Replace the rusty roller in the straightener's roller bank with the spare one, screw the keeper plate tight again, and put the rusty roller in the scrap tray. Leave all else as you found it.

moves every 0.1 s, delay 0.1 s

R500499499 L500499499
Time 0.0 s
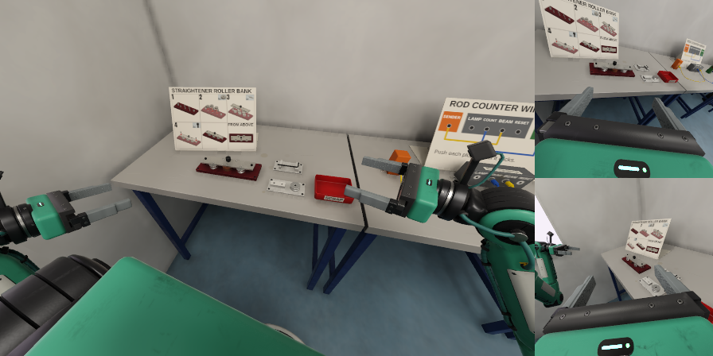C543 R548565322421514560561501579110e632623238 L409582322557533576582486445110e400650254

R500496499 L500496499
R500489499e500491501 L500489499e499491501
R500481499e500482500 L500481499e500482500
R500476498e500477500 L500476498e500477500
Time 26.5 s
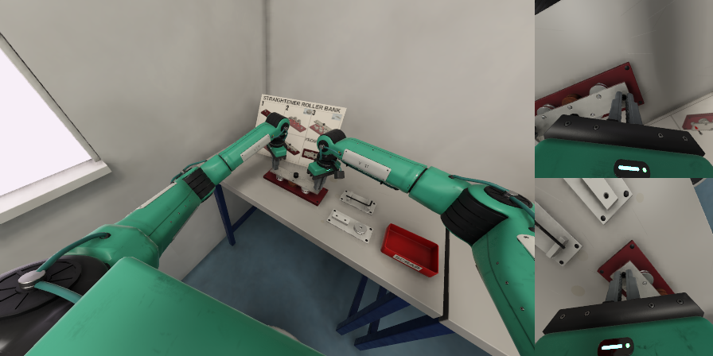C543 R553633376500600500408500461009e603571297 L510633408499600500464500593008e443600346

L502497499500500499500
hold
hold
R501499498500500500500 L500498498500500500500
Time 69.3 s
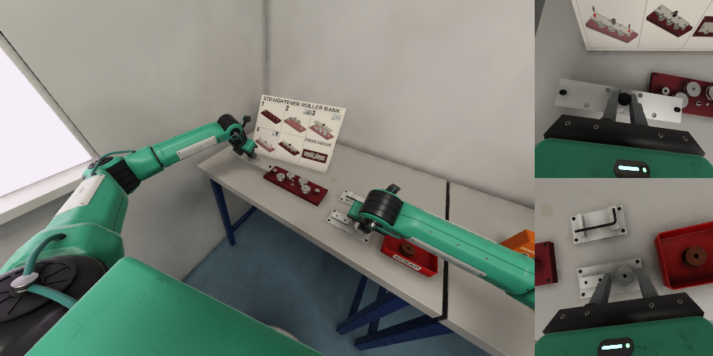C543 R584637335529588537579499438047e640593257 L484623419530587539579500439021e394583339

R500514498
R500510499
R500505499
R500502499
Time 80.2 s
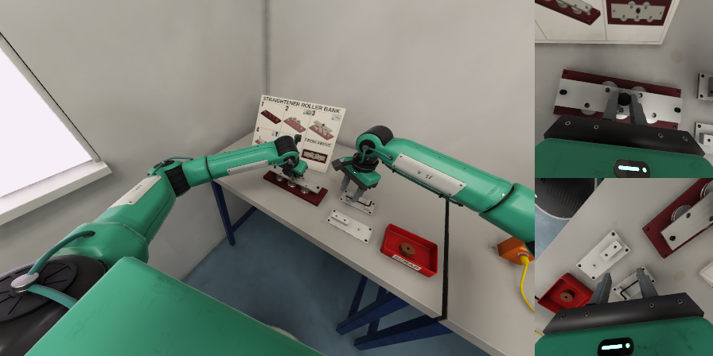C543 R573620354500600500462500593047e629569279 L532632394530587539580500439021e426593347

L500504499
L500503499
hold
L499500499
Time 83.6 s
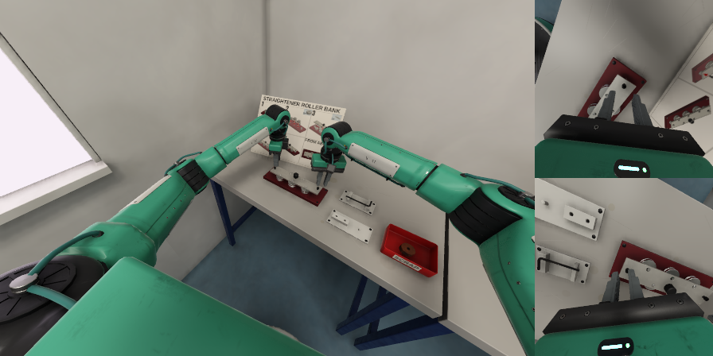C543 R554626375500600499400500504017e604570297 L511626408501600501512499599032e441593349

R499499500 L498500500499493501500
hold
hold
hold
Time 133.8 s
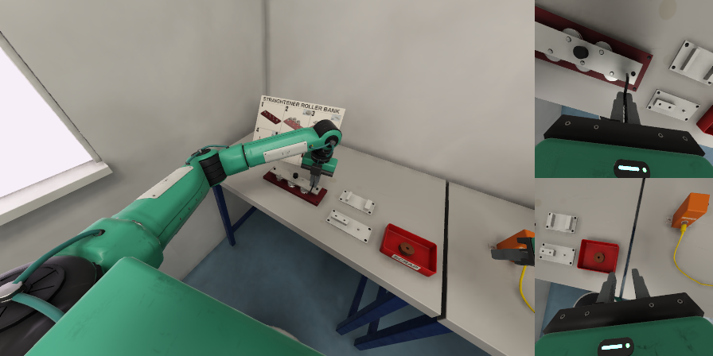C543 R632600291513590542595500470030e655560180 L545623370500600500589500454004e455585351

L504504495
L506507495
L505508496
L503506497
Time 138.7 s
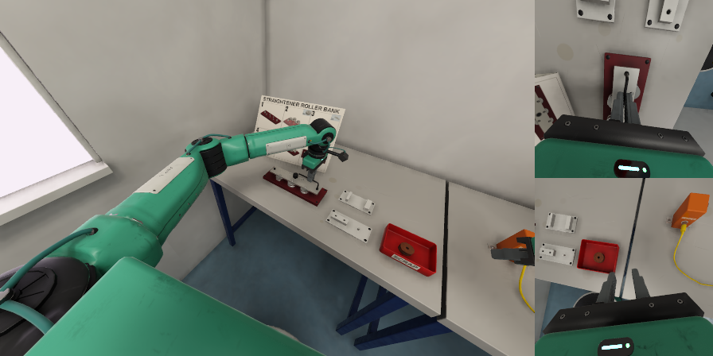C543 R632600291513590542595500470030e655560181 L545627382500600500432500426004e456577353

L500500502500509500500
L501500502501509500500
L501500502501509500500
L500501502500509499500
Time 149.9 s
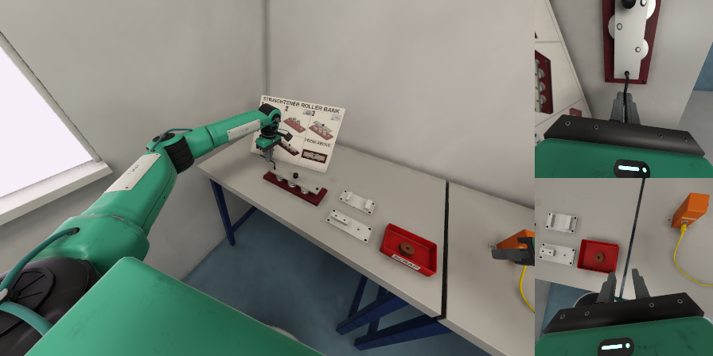C543 R632600291513590542595500470030e655560180 L503627415500600500428500430004e432574354

L501499501500508500500
L501499501500507500500
L500500501500507499500
L500500501500508499500
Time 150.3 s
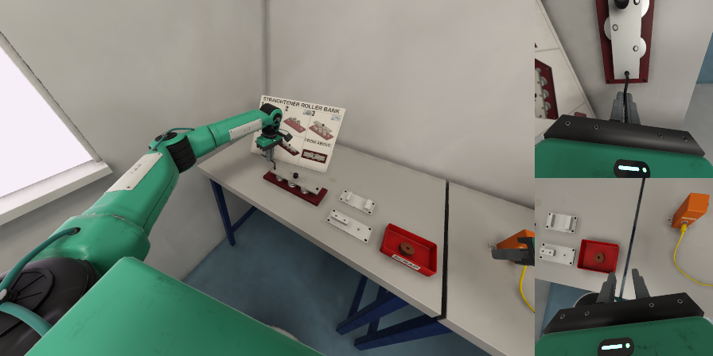C543 R632600291513590542595500470030e655560180 L504627416500600500422500438004e433574354

L500500501500508499500
L501499500501508500500
L501499500501508500500
L501499501500508500500
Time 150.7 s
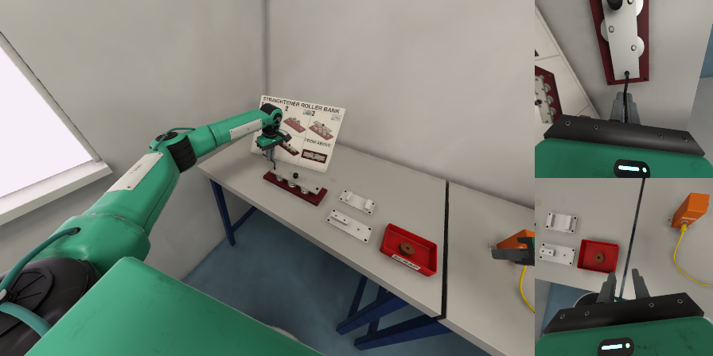C543 R632600291513590542595500470030e655560180 L504627416500600501417500444004e434573354

L500499500500508499500
L501499501500508499500
L501499500500508500500
L501499500500508500500
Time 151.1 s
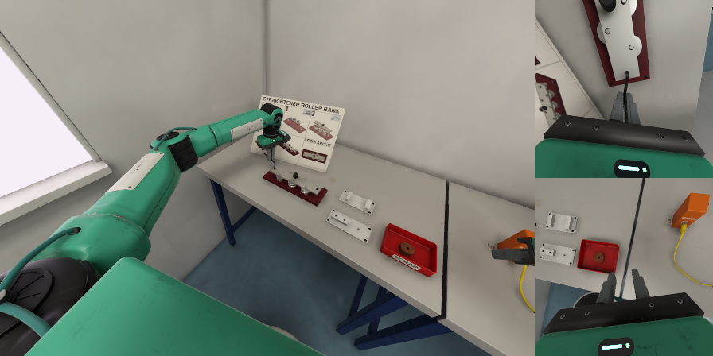C543 R632600291513590542595500470030e655560180 L505627417500600500412500452004e435573354

L502499501500509500500
L501499501500509499500
L501499500500508499500
L501499501500510499500
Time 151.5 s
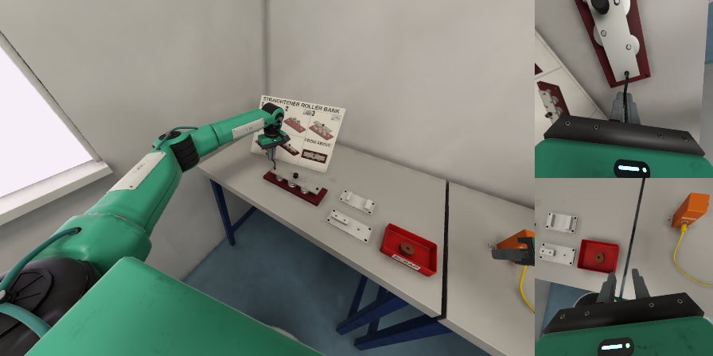C543 R632600291513590542595500470030e655560180 L506627417500600500409500459004e436573354

L503499501500515500500
L504499501500517500500
L498499499500497500500
hold
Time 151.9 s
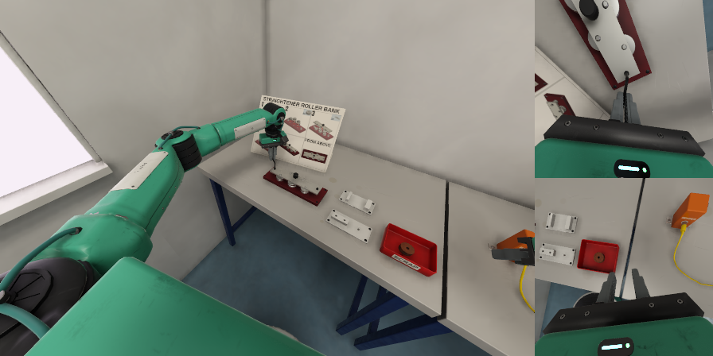C543 R632600291513590542595500470030e655560180 L507627417499600500405500468004e437572354

hold
hold
hold
L498499498500497500500
L497498497500493500500
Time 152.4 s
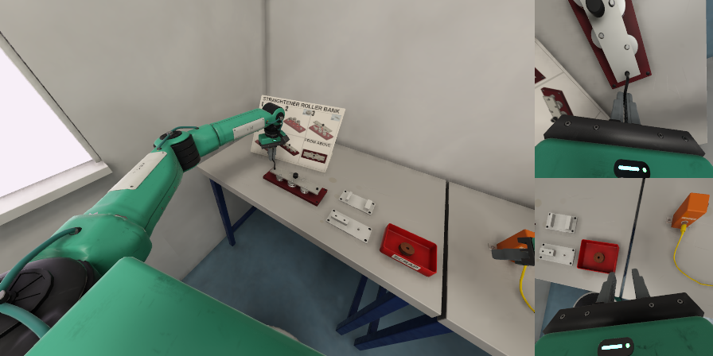C543 R632600291513590542595500470030e655560180 L506627417500600500407500465004e436573354

L497498497500493500500
L497496498499495500500
L498491498499497500500
L500485498
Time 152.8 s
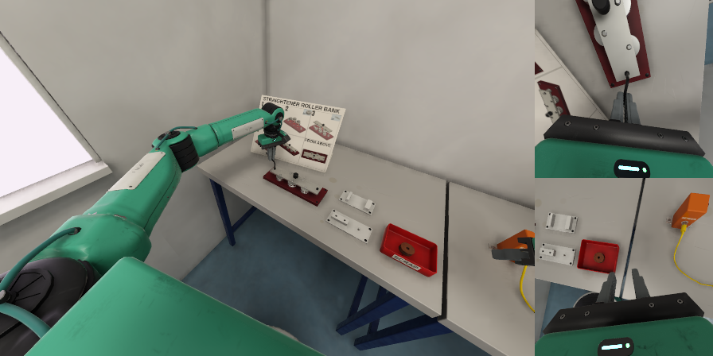C543 R632600291513590542595500470030e655560180 L505626417500600500410500456004e435572354

L506479495501499499500
L514475491503498498500
L529479484505495496500
L543486476506492494500
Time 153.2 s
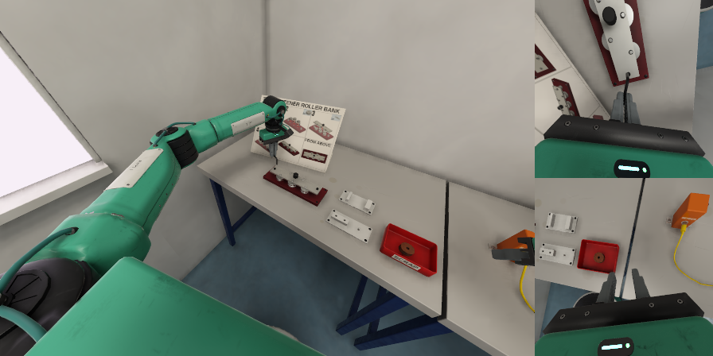C543 R632600291513590542595500470030e655560180 L510617414502600503412503453004e436569355

L552496472507491493500
L554503471508491492500
L555507470507492492500
L554507470507492491500
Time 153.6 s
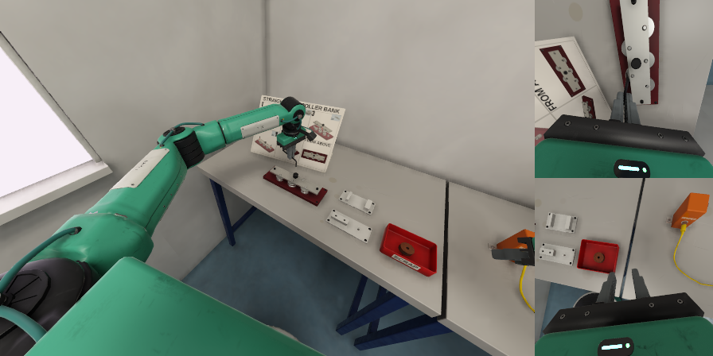C543 R632600291513590542595500470030e655560180 L532617402511598514419517443004e443571355

L555507470507491491500
L556508470507491491500
L556507470507492490500
L555507470507492490500
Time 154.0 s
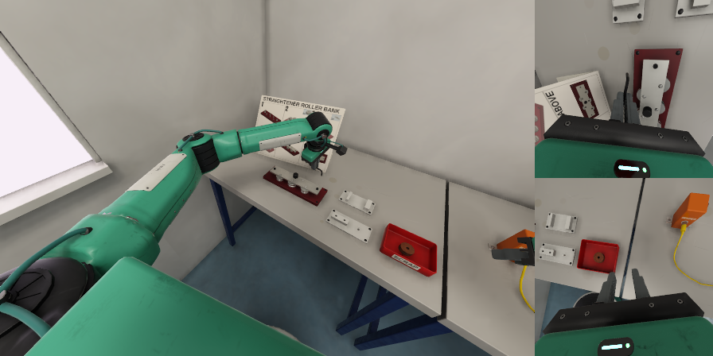C543 R632600291513590542595500470030e655560180 L557620390520594526431532436004e456576353

L554507471506492490500
L554507470506492491500e542514487
L552510471505494493500
L548513472504496495500
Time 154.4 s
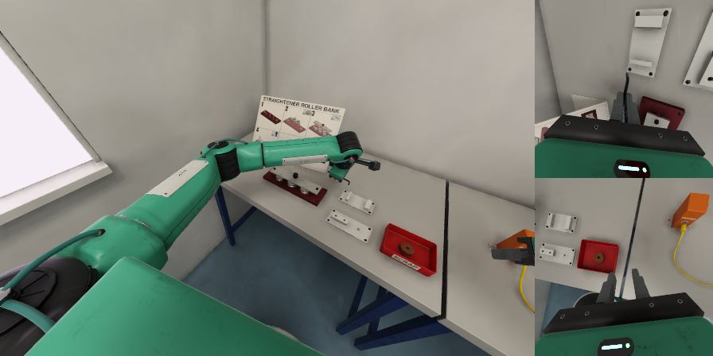C543 R632600291513590542595500470030e655560180 L583625376529588538445547431004e474581348

L539513477
L528511483
L514506491
hold
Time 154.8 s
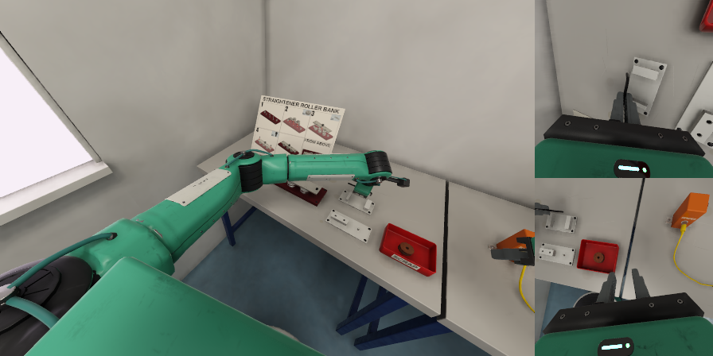C543 R632600291513590542595500470030e654560181 L596630368530587540447550431004e486583343

L498499499
hold
hold
hold
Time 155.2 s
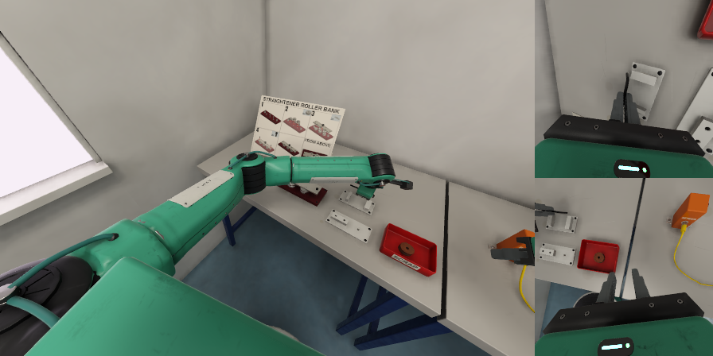C543 R632600291513590542595500470030e655560180 L596630368530587540447550431004e486583343

L500502500
L500506501
L501510502
L501512502
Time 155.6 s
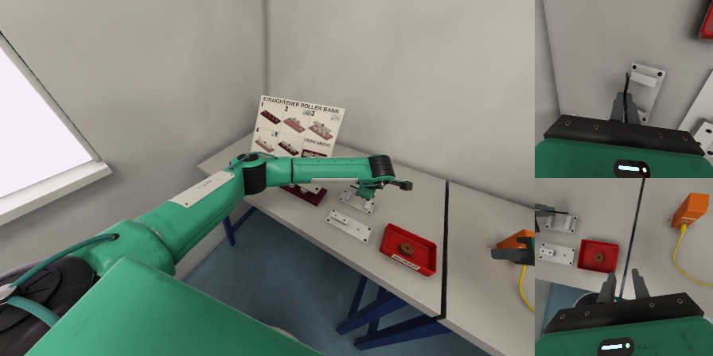C543 R632600291513590542595500470030e655560181 L597632369530587540447550431004e487584342

L499509499
L496505496
L494504495
L494505494
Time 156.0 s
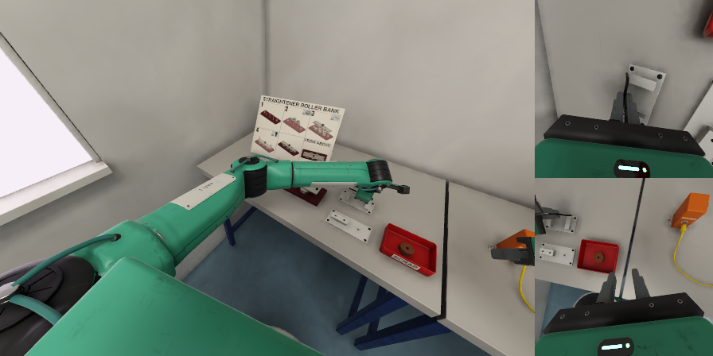C543 R632600291513590542595500470030e654560181 L597636368531586540448551431004e486586342

L494507494
L494507494
L495506495
L495504495
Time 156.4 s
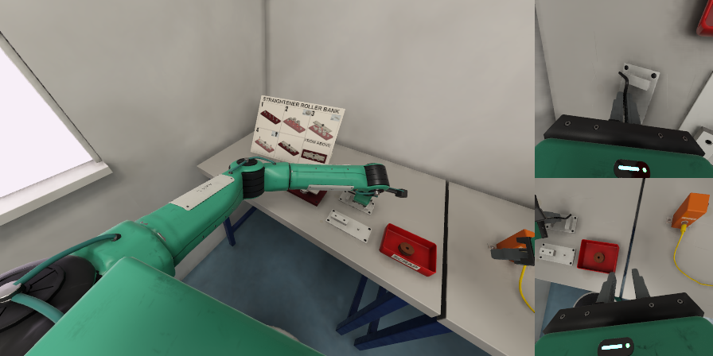C543 R632600291513590542595500470030e655560181 L595638366530586540448550431005e485587342

L495502494
L494500494
L494499494
L495500494
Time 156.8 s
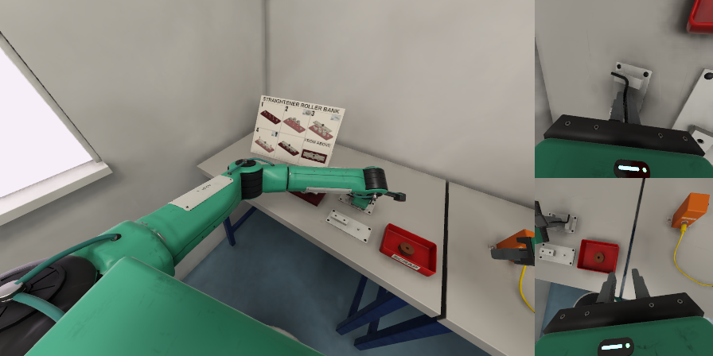C543 R632600291513590542595500470030e655560181 L594639364530587540447550431004e483588343

L496502495
L497502497
L498502498
hold
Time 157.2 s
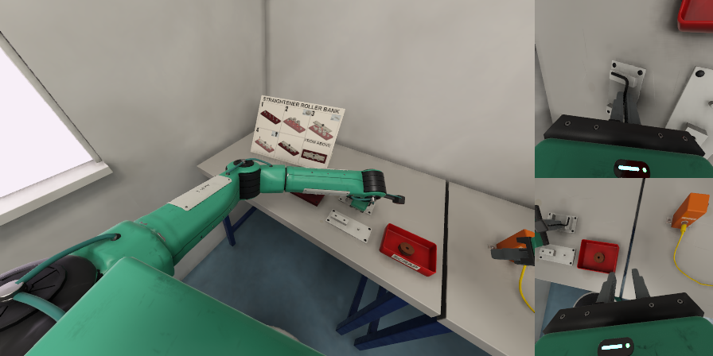C543 R632600291513590542595500470030e655560181 L593640363530586540447550432004e482588343

hold
L499499500500500500500
hold
hold
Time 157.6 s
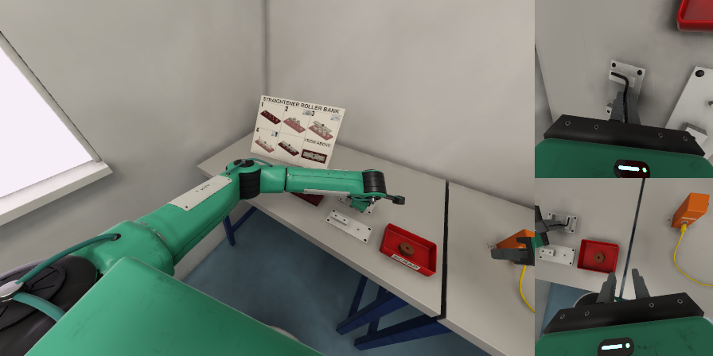C543 R632600291513590542595500470030e655560181 L593640363530586541447550432004e482588343

hold
L499499499500500499510
hold
L498499499500500500500
hold
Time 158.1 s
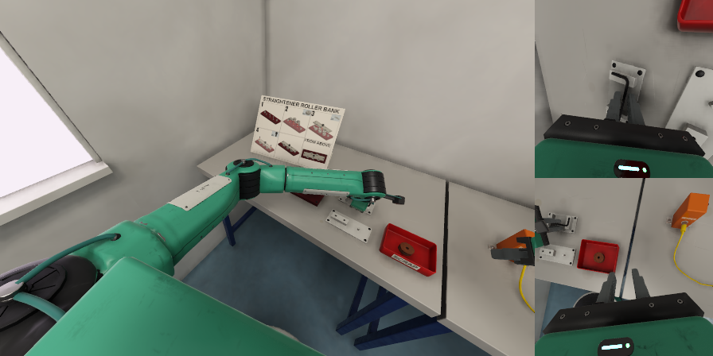C543 R632600291513590542595500470030e655560181 L593640363530586541447551432014e482588343

hold
L498498499
L497496497499500499500
L494490494
L489484492
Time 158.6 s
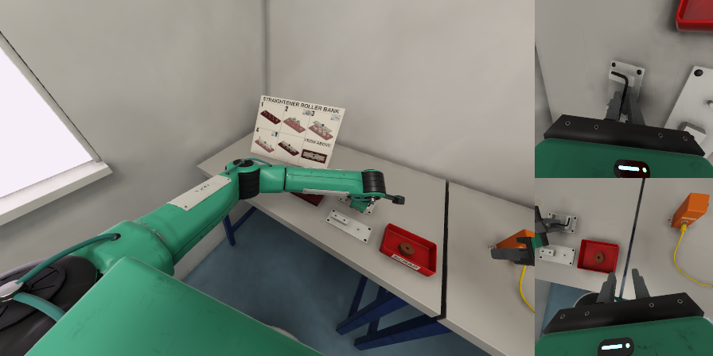C543 R632600291513590542595500470030e655560181 L592639362530586540447550431014e481588344

L481477491
L473472489
L465469488
L460467487
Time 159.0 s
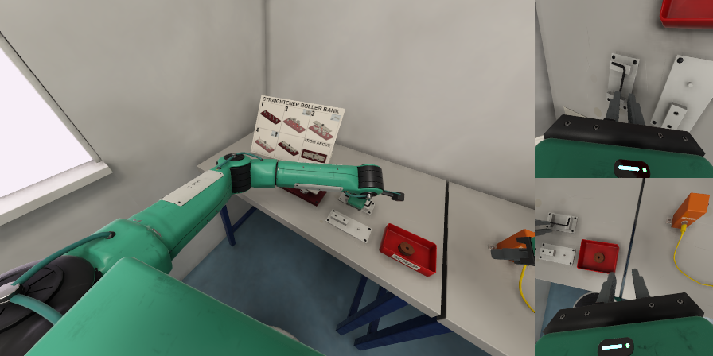C543 R632600291513590542595500470030e655560181 L581627357531586540447551432014e471584348

L459467488
L461469488
L468475490499500501500
L478483493
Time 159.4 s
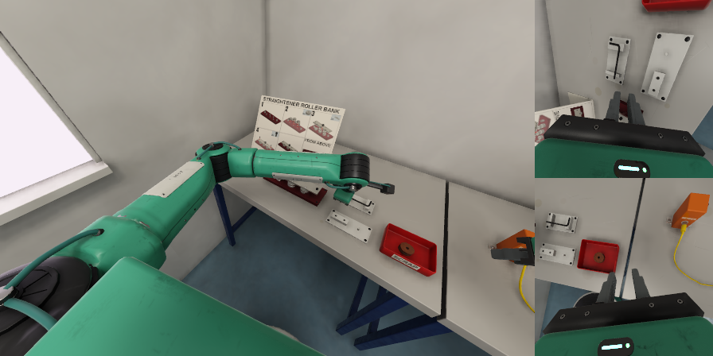C543 R632600291513590542595500470030e655560180 L566614353531586540447551432014e458578353

L488491497
L495496499
hold
L499499499
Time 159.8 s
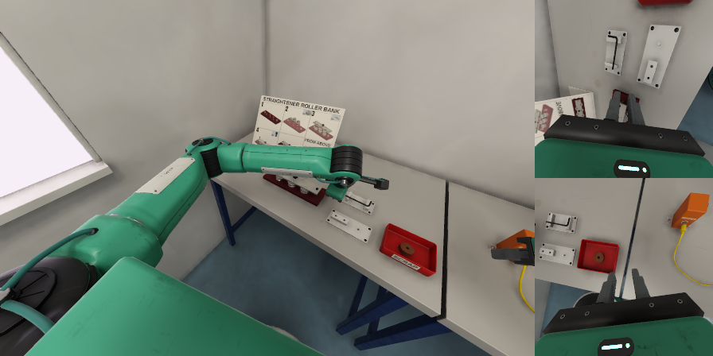C543 R632600291513590542595500470030e655560180 L563612352531587540447550432014e456577353

hold
hold
hold
hold
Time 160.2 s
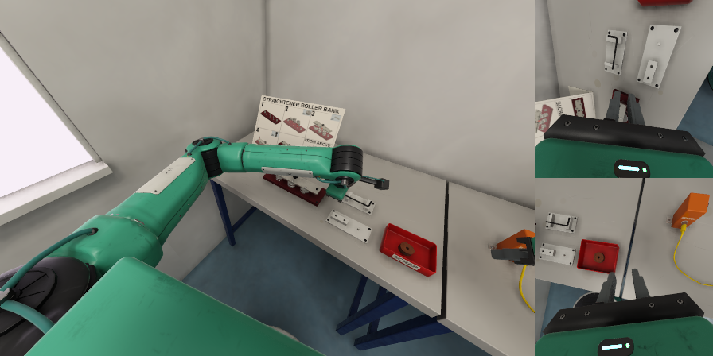C543 R632600291513590542595500470030e655560180 L563612352530587540447550431014e456577353

hold
hold
hold
